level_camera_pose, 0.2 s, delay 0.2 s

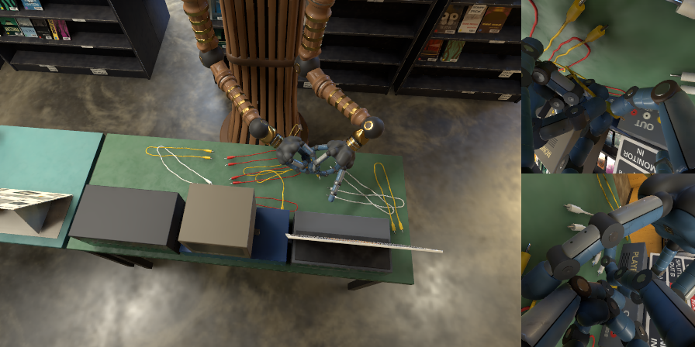R 191 1178 557, 80 38 -46, -24 -50 -83, 0, tips 0 17 153, 10 1 179, 0 -24 111, -11 0 179. L 198 1174 530, -66 66 -35, 67 73 10, 5, tips 0 19 162, 116 0 176, 0 -6 161, -129 0 171. Base. Camera 2061, -2 91 41, 100 3 0
R548794389580538454476450417000t500500500i500500500m500500500r500500500 L550793383434566465567573510005t500500500i500500500m500500500r500500500 B500500500

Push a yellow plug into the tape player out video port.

Rt500503497i484499490m500498502r516503490 L549794383434566465567573510000t500496497m500505497
